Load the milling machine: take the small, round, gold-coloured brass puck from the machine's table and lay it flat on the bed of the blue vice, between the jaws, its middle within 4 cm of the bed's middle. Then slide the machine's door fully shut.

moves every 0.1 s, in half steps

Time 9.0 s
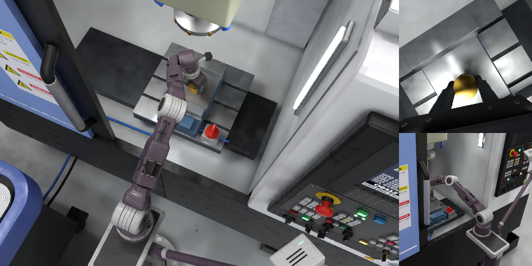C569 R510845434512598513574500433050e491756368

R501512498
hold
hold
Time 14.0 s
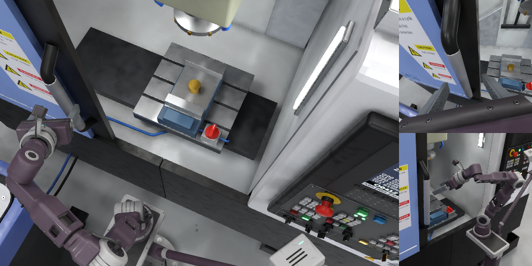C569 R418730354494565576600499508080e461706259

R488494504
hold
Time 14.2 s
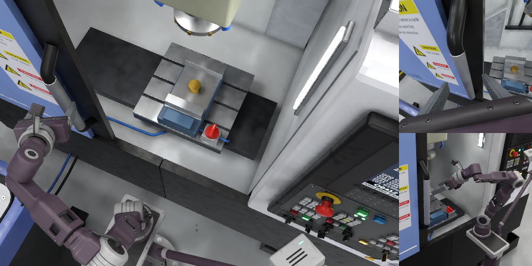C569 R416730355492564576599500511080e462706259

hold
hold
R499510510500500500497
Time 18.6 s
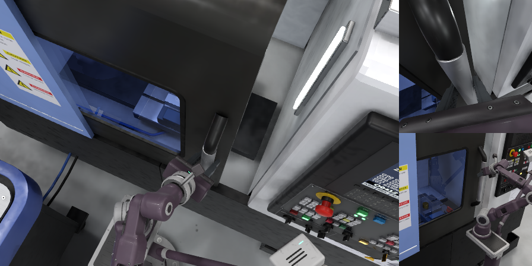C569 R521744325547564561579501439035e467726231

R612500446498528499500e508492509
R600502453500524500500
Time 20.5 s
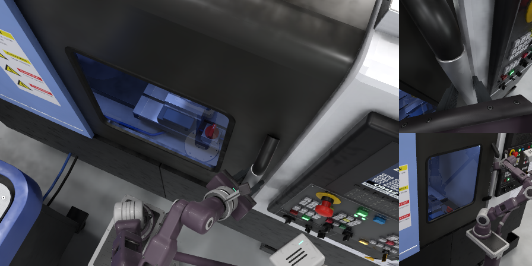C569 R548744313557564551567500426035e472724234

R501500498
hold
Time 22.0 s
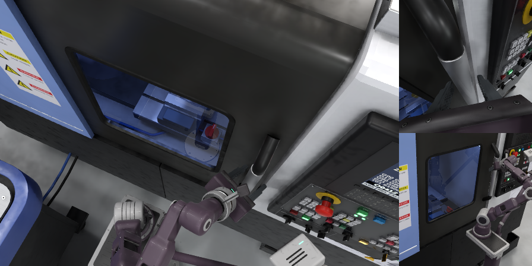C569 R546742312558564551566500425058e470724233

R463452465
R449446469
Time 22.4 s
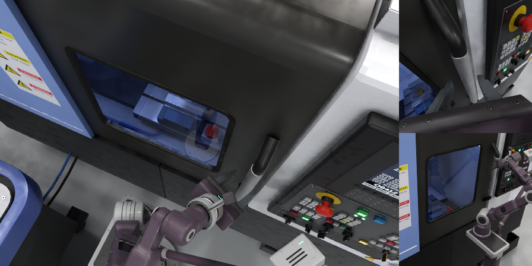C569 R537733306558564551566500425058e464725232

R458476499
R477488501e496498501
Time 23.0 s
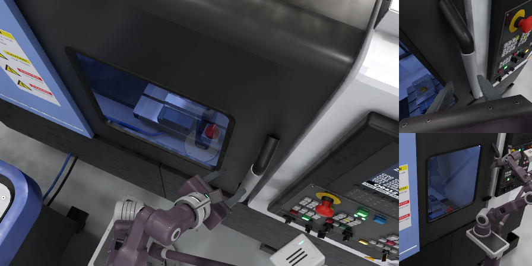C569 R531729306558564551566500425058e462725232

hold
hold
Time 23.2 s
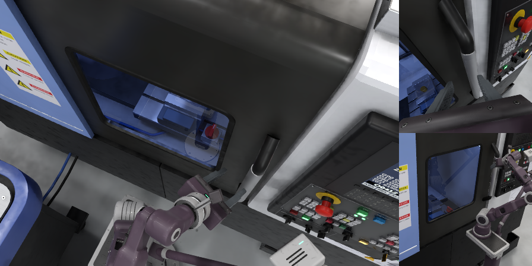C569 R531729306558564551566500425058e462725232

hold
hold
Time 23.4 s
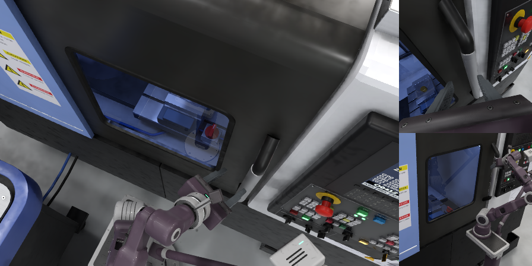C569 R531729306558564551566500425058e462725232

hold
hold
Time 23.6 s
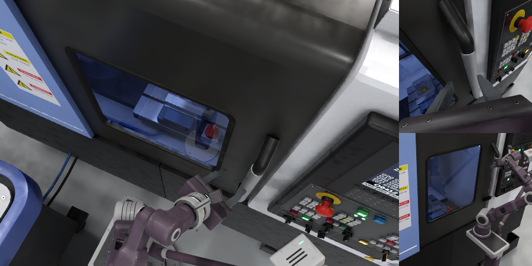C569 R531729306558564551566500425058e462725232

done
